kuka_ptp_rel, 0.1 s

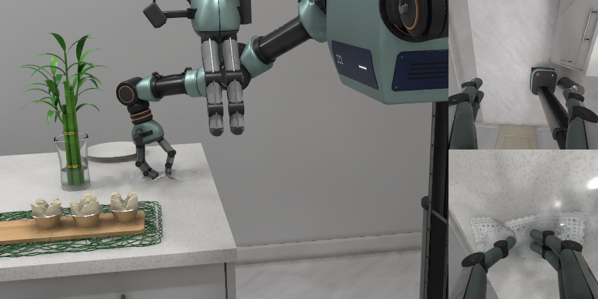R joints 47 34 29 19 -97 -14, 489 -565 930, -25 7 -96, 93 -27 -26, 23, tips 0 -21 145, 12 19 146, -12 19 146. L joints -6 142 118 -44 63 -71, 410 362 1274, 0 0 -100, 0 -100 0, 126, tips 0 75 145, 12 -74 147, -12 -74 147. Torso joints 837. Camera 485 1097 1415, -10 -96 -25, -99 12 -4

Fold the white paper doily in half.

R: PTP_REL {A1 -0.26, A2 0.14, A3 0.43, A4 0.20, A5 -0.22, A6 0.02}
R: GRIP(25.2)
